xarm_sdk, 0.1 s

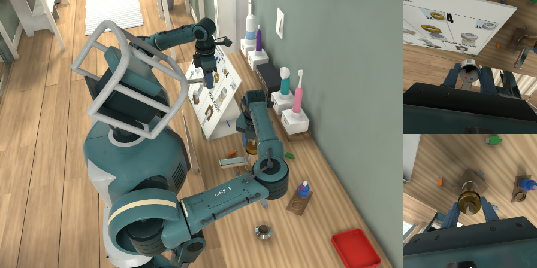R 394 143 143, -1 1 -100, 80 -60 -1, 48. L 288 389 263, -1 0 -100, 6 -100 0, 44. Base. Camera 163 -657 1062, 5 70 -71, 98 -16 -9
right.set_servo_cartesian([394.2, 143.2, 143.4, -179.3, -0.3, 53.4])
right.set_gripper_position(369)
left.set_servo_cartesian([288.1, 388.5, 263.3, -179.8, 0.4, 3.3])
left.set_gripper_position(340)
base.move(0.0, 0.0, 0.0)

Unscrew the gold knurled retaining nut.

right.set_gripper_position(555)
left.set_servo_cartesian([287.8, 388.4, 263.8, -179.8, 0.3, 3.3])
left.set_gripper_position(264)
base.move(-0.2, -0.1, 0.0)
